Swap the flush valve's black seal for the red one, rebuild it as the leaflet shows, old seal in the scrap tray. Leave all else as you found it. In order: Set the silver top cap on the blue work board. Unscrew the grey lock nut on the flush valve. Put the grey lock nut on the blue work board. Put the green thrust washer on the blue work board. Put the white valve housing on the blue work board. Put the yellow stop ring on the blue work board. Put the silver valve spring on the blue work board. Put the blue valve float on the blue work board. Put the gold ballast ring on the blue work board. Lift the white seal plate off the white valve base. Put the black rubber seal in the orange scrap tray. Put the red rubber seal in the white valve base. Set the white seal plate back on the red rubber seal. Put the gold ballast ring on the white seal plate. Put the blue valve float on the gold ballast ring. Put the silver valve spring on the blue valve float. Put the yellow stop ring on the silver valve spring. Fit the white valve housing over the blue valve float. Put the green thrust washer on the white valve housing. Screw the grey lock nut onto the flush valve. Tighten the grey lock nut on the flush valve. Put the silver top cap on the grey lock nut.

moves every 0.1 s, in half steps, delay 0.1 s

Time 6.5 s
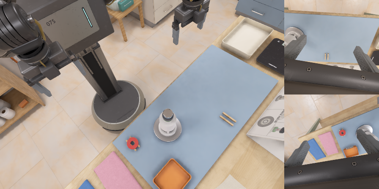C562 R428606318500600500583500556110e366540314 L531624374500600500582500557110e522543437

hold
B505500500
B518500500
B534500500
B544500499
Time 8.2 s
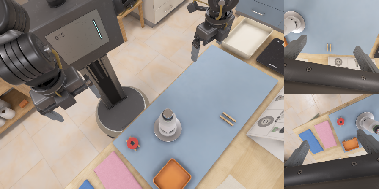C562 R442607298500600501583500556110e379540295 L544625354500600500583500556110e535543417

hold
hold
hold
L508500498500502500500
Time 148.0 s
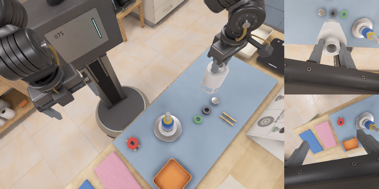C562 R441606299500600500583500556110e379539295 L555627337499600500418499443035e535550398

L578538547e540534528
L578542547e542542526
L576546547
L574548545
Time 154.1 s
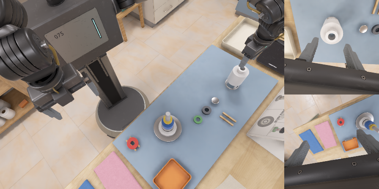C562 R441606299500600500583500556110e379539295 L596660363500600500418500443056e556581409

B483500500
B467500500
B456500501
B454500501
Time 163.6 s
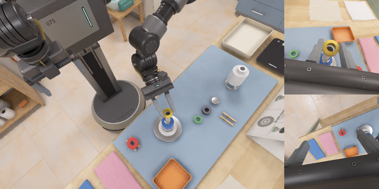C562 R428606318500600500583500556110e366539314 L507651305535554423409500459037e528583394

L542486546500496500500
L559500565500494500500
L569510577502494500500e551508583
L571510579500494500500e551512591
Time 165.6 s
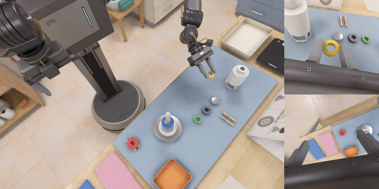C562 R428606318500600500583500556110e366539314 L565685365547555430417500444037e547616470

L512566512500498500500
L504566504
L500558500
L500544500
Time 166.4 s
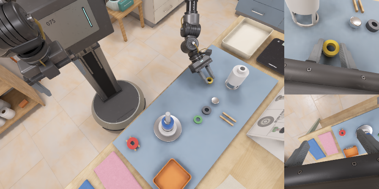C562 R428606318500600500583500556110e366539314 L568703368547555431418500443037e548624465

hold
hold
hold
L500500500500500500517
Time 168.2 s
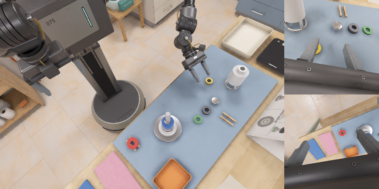C562 R428606318500600500583500556110e366539314 L553689361545554429416500446057e548620464

L415478435500508500500e509496420
L415476437500508500500
L417474439500506500500
L421472441500506500500
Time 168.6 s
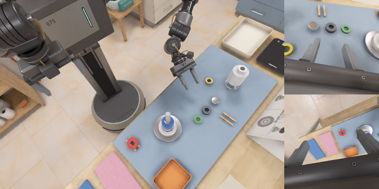C562 R428606318500600500583500556110e366539314 L537685349542554427413500450052e549619448

L421474441500506500500
L421476441500508500500
L419478441500506500497e477466374
L419476439500506500507e465456362
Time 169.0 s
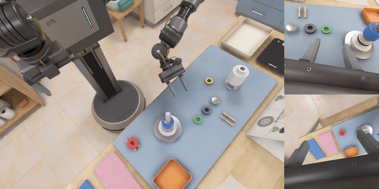C562 R428606318500600500583500556110e366539314 L522680338538554425411500454052e547616428

L421476439502506500500e451454356
L429478439502506500500e445464369
L441482441502504500500e447474389
L459490446e457484422
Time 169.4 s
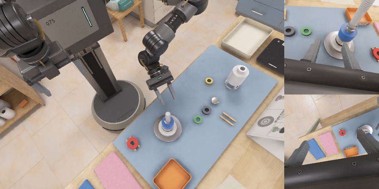C562 R428606318500600500583500556110e366539314 L507675325535554423409500458049e538608403

Re500500500 L476496450e468494450
L490502452500500500500e480502470
L496502452
L500500454
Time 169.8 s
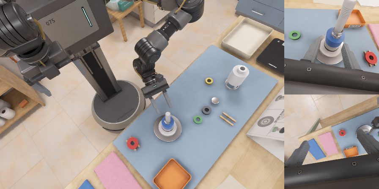C562 R428606318500600500583500556110e366539314 L504675316535554424409500458049e533608395

L500504462
L502502478
L502500492
hold
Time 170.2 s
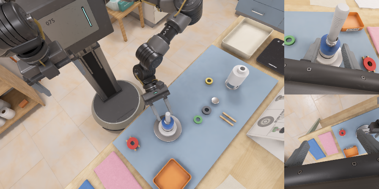C562 R428606318500600500583500556110e366539314 L505675310535554424409500458049e532608394

hold
hold
L504502490500500500497
L508506478
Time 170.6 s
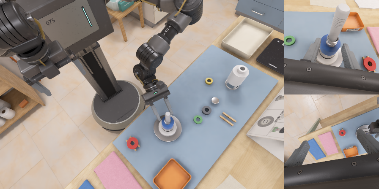C562 R428606318500600500583500556110e366539314 L505675310535554424409500458049e532609394

L512506472
L512504476
L508500484
hold
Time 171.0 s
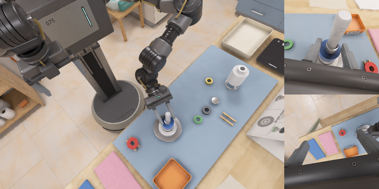C562 R428606318500600500583500556110e366539314 L507677305535554424409500458046e532609393

L500498500
L500498502500502500497
hold
L502500500500500500497
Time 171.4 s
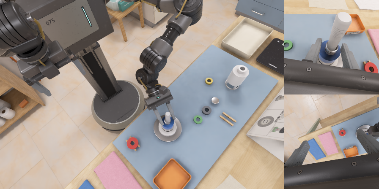C562 R428606318500600500583500556110e366539314 L507676305534554423409500459043e532609394

L500500500500500500497
hold
L498500500500500500497
L500500500
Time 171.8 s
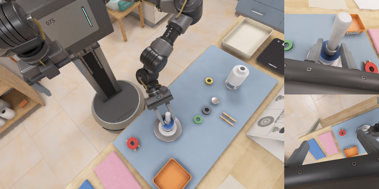C562 R428606318500600500583500556110e366539314 L507676305534554424409500459037e532609394

L500500500500500500497
hold
L500500500500500500497
hold
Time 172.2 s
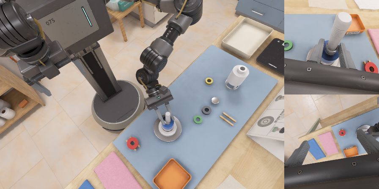C562 R428606318500600500583500556110e366539314 L507676305534555424409500459031e532609394

L500498500500500500497
hold
L500500500500500500497
hold
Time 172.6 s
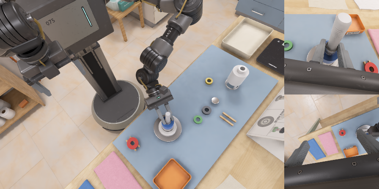C562 R428606318500600500583500556110e366539314 L507676305534555424409500459027e532609394

L500500500500500500497
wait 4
L500490500
L500480500
L500470500
L500470500
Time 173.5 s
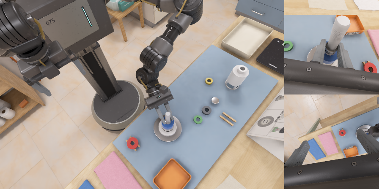C562 R428606318500600500583500556110e366539314 L507674305534554423409500459026e532607394

L500468500
L500468500
L500470502
L500470502
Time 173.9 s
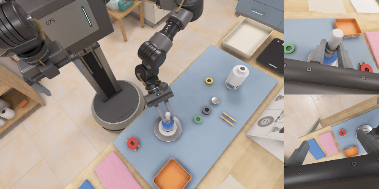C562 R428606318500600500583500556110e366539314 L507668305534554423409500459026e532604394

L500468500
L500468500
L500470500
L500470498
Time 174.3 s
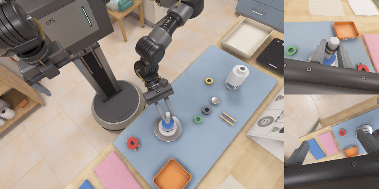C562 R428606318500600500583500556110e366539314 L507662305534554423409500459026e532600394

L500470498
L500470498
L500470500e494472498
L500470500
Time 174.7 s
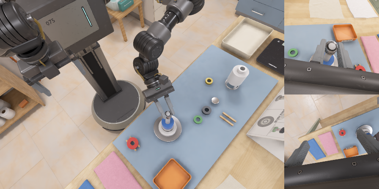C562 R428606318500600500583500556110e366539314 L507656305534554423409500459026e531595394

L498470500
L500468502
L506468510500498500500
L518470520
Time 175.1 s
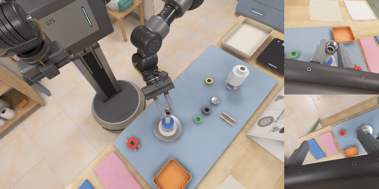C562 R428606318500600500583500556110e366539314 L507650305534555424409500459026e531590395

L536484540500496500500
L555496559500494500500
L569508573500494500500
L573512579500494500500e549512590
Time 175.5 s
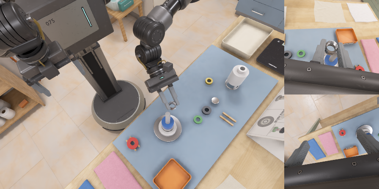C562 R428606318500600500583500556110e366539314 L515647314537554425410500456026e537590406

L571514579500494500500e545516596
L569514577500494500500e541520598
L567526577500492500500e539536602
L565536575500492500500e533544602
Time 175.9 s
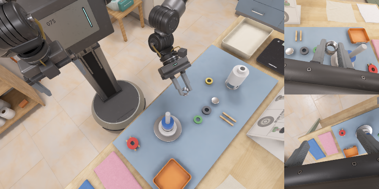C562 R428606318500600500583500556110e366539314 L529650329540554426412500453026e546594425

L561552569500494500500e527554600
L557564563500494500500
L555574559500494500500
L551578555500494500500
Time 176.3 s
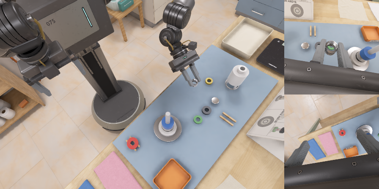C562 R428606318500600500583500556110e366540314 L540661342543555428414500449026e550606444

L550578550500494500500
L548578546
L546580542498496500500
L540580538498494500500e494540540
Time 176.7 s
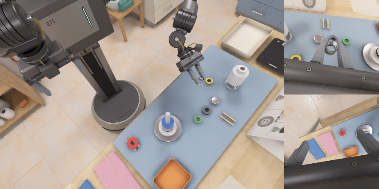C562 R428606318500600500583500556110e366540314 L550677352545555430416500446026e549618458

L530576530
L520572520
L512568510
L504566502
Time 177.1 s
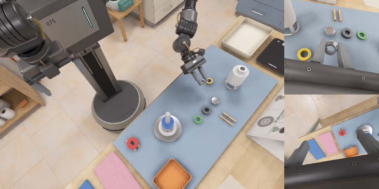C562 R428606318500600500583500556110e366540314 L556691357547555431417500444026e548624460

L500556500
L498544502
L500526502
L500514502
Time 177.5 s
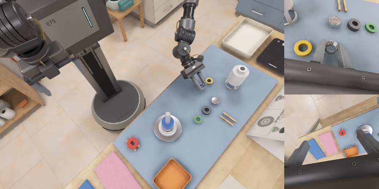C562 R428606318500600500583500556110e366540314 L556702358547555431417499444026e547630458

L500508500
L498508500
hold
L498506500
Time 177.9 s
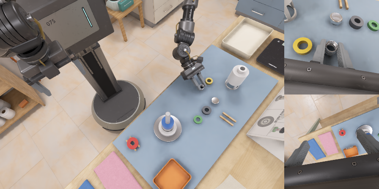C562 R428606318500600500583500556110e366540314 L556703358547554430417500444026e547630458

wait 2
L500504500
L500502500
L500500500
L500500500502500500516
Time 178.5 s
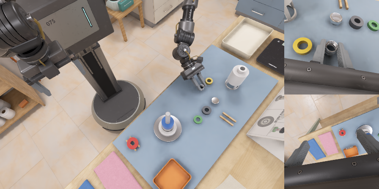C562 R428606318500600500583500556110e366540314 L556703358547554430417500444026e547630458

hold
L498500500500500500500
hold
hold
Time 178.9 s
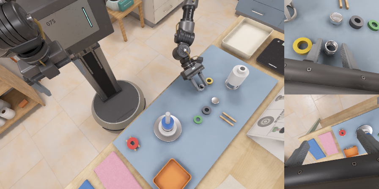C562 R428606318500600500583500556110e366540314 L556703358547554431417500444042e547630458

L500500500
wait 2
L496486504
L492468510
L486450510
L476444504500500500505e504468512
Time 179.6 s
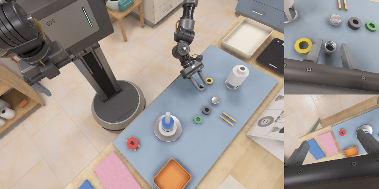C562 R428606318500600500583500556110e366540314 L555698359547554431417500444042e547628461

L456450486500504500500
L438460465500506500509
L425474447500508500500
L419480437500508500505
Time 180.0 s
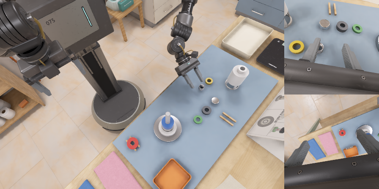C562 R428606318500600500583500556110e366539314 L544690354545554429416500446051e548625456

L419486435500508500500e501502414
L415486435500510500505
L415484435500508500500
L415486437500508500505
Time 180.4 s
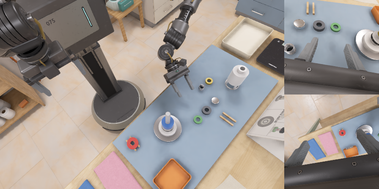C562 R428606318500600500583500556110e366539314 L528687341541554427413500451061e548626438

L415484439500508500500e479498394
L415486439502510500505e473498390
L419484439500508500500e465500392
L431488443500506500500e463506406
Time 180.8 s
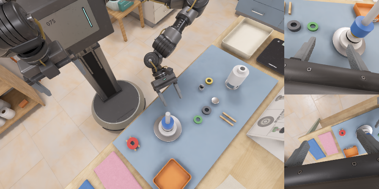C562 R428606318500600500583500556110e366539314 L512684329536554424410500457071e543626418

L449492445500504500500e465506422
L469496448502504500500e473504442
L488500450e478500458
L496504450
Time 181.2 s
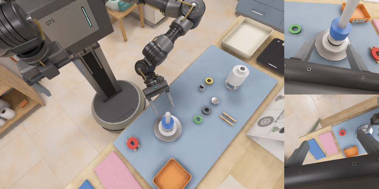C562 R428606318500600500583500556110e366539314 L505683318534555424409500459071e537627405

L500504456
L500502464
L500500478
hold
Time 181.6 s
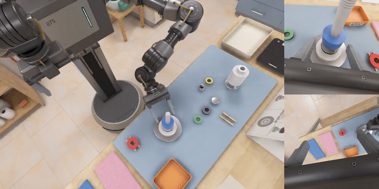C562 R428606318500600500583500556110e366539314 L505684311535555424409500459071e535627401

hold
hold
L504500494
L506500484498500500503
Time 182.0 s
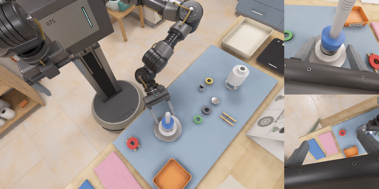C562 R428606318500600500583500556110e366539314 L505684311534555424409500459071e535627401

L508502478
L508502478500500500496
L508500478500500500496
L508500482
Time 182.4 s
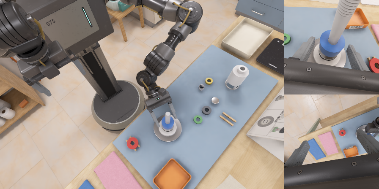C562 R428606318500600500583500556110e366539314 L507684306535554423409500459068e534626400

L504500488
hold
hold
L500498502500500500496
hold
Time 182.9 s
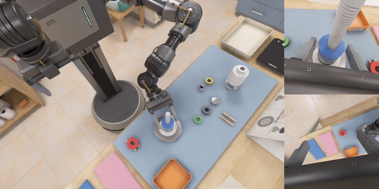C562 R428606318500600500583500556110e366539314 L507684305535554423409500459070e534626399

L500500500
L500500500500500500496
hold
L498500500500500500496
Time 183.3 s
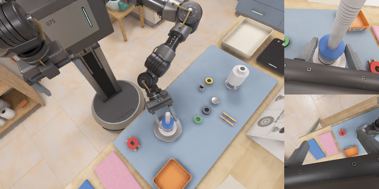C562 R428606318500600500583500556110e366539314 L507684305534554423409500459063e534626399

hold
L500500500500500500496
hold
L500500500500500500496
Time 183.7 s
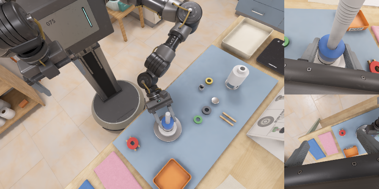C562 R428606318500600500583500556110e366539314 L507684305535554423409500459055e534626399

hold
L500500500500500500496
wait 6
L498488502
L498478502
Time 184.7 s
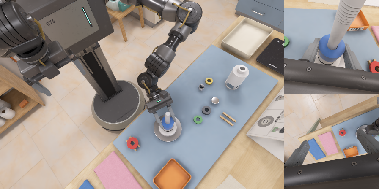C562 R428606318500600500583500556110e366539314 L507684305535554423409500459052e534626399

L498470500
L498468500
L498466502
L498468502
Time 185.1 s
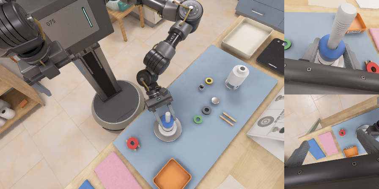C562 R428606318500600500583500556110e366539314 L507678305535554423409500459052e534623399

L498468500
L498468500
L498466500
L500468500
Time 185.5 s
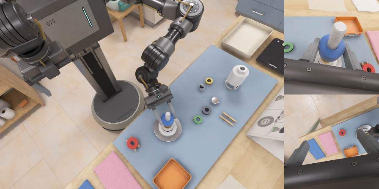C562 R428606318500600500583500556110e366539314 L507671305534554423409500459052e534621398

L498470500
L500472500
L500470500
L500468500
